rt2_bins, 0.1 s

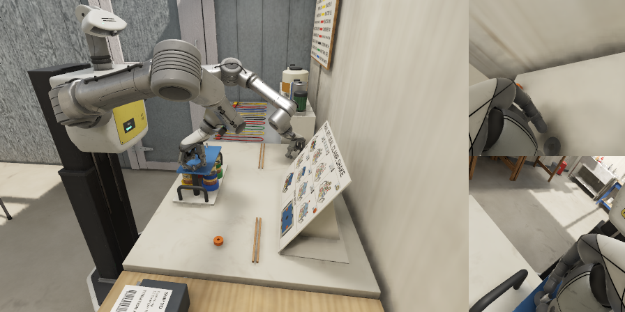R 384 -100 127, 0 0 -100, -95 -33 0, 6, tips 17 35 123, 18 66 123, 7 49 68, -11 46 61. L 786 254 11, 0 0 -100, -77 -64 0, 23, tips 15 -21 123, 17 -74 123, 7 -47 79, -11 -43 71. Base. Camera 650 -870 583, -13 88 -46, 99 13 -2

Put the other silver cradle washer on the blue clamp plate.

0 128 128 128 128 128 128 255 128 128 128 128 128 128 128 128 128 128 128 128 128 128 126 128 128 128 199 129 126 129 128 128 128 128 128 128 128 128 128 128 128 128
